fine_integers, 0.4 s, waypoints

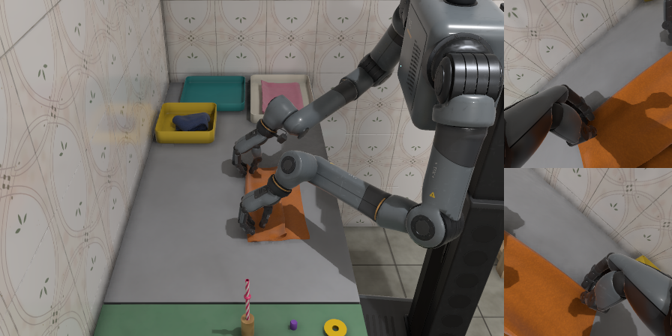R 520 -140 843, -4 0 -100, 99 13 -4, 5, tips 17 38 123, 25 60 124, 6 59 124, -14 60 121. L 471 103 843, -4 0 -100, -99 -13 4, 9, tips 17 -33 124, 25 -59 124, 6 -59 125, -14 -60 121. Base. Camera 380 1099 1734, 8 -81 -58, -99 -10 0
52030,-13996,84298,-20493,-23414,474,472,1739,3803,12275,2467,5992,12444,560,5859,12410,-1372,5988,12122,47067,10260,84284,23375,-20557,-490,939,1683,-3345,12389,2463,-5943,12419,560,-5925,12488,-1373,-5992,12087,0,0,0

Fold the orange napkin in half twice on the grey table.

51055,-14117,83838,-20527,-23449,393,978,1682,3371,12353,2467,6028,12449,560,6003,12459,-1326,5984,12123,46781,10195,83946,23418,-20596,-396,915,1695,-3349,12392,2455,-5951,12418,560,-5950,12444,-1415,-5951,12085,1,-1,0
